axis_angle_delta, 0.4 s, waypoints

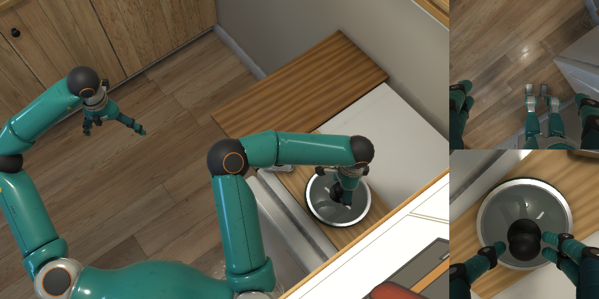R 415 -435 944, 0 0 -100, 100 10 0, 46, tips 0 -32 145, 12 31 146, -12 31 146. L 495 184 1064, 0 0 -100, 0 -100 0, 126, tips 0 75 145, 12 -74 147, -12 -74 147. Base. Camera -41 -253 2141, 42 11 -90, 10 -99 -8

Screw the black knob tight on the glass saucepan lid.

right position: 0.0 -0.1 -0.1; rotation: 0.00 0.00 1.00 51.9; gripper: 4.6; thumb: 0.0 0.0 0.0; index: 0.0 -0.1 0.0; middle: 0.0 -0.1 0.0
left position: 0.0 0.0 -0.1
base: 0.0 0.0 0.0
